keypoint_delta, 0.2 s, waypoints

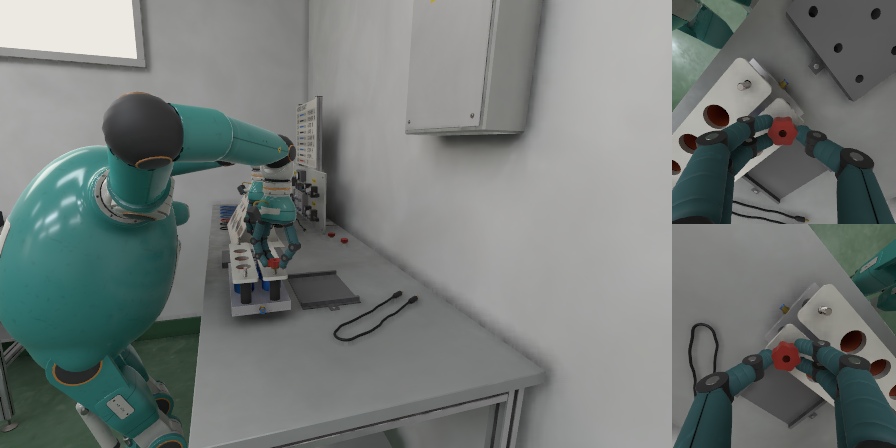R -127 252 744, -3 100 1, -89 -3 45, 21, tips 0 -19 145, 12 19 146, -12 19 146. L -206 251 989, -2 100 -2, 47 3 88, 22, tips 0 20 145, 12 -20 146, -12 -18 146. Base. Camera 390, 1 22 98, 100 -2 0

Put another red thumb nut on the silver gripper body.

R497507501492499505519501492t500515493i500486495m500487496 L499508498495498491509500518t500488496i500513496m500509497 B500500500
